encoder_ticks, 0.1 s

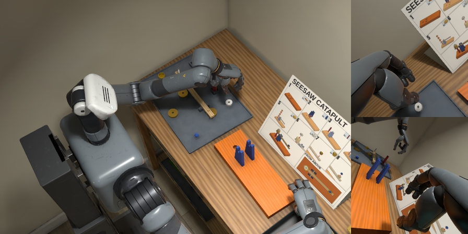R joints 7 49 20 89 110 -87 -66, 521 -390 152, 21 45 -87, 37 78 50, 49, tips 17 14 124, 27 80 125, 6 80 124, -16 81 121. L joints 35 20 -25 111 22 -96 35, 594 79 199, -4 -7 -100, -99 17 3, 22, tips 17 -28 124, 25 -66 125, 6 -67 125, -13 -40 66. Torso joints 635. Camera -1 -751 1562, 21 52 -83, 85 -52 -11
2127,2606,2270,3060,3296,1057,1296,49,17,14,124,27,80,125,6,80,124,-16,81,121,2445,2280,1759,3311,2302,953,2451,22,17,-28,124,25,-66,125,6,-67,125,-13,-40,66,635

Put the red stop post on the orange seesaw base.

2127,2606,2270,3060,3296,1057,1295,50,17,14,124,27,79,125,6,80,125,-16,81,121,2377,2290,1868,3306,2295,983,2310,22,17,-28,124,26,-67,125,6,-67,125,-13,-40,66,635
